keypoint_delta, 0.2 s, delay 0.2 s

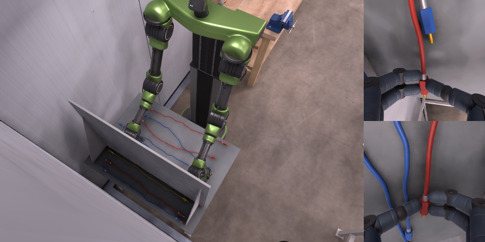R -403 1833 709, -30 95 -2, -50 -17 -85, 9, tips 0 -13 128, 12 14 130, -12 12 130. L 98 1815 390, 7 95 -29, 68 17 71, 5, tips 0 10 126, 12 -12 130, -12 -11 131. Base. Camera 2692, -3 91 42, 100 3 0

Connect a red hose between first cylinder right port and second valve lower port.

R501482500495498493503501508t500506497i500496499m500496498 L500500500498499497504500504t500488492i500512493m500513492 B500500500
